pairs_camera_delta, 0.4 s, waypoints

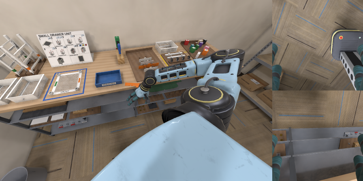R 9 74 640, -30 65 70, -90 4 -43, 112, tips 19 -66 131, 19 66 131, -19 66 131, -19 -66 131. L -535 247 139, 0 60 80, 75 -53 40, 112, tips 19 66 131, 19 -66 131, -19 -66 131, -19 66 131. Base. Head -41 53. Camera 1403, 0 -60 -80

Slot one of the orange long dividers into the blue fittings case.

R: position x=+15 y=-42 z=+29 rotation rx=+0.1 ry=+13.8 rz=+35.9 index index_x=+0 index_y=+0 index_z=+0 ring ring_x=+0 ring_y=+0 ring_z=+0 | base forward=+0 left=+0 turn_left=+0.0 | head pan=+0.2 tilt=+0.0
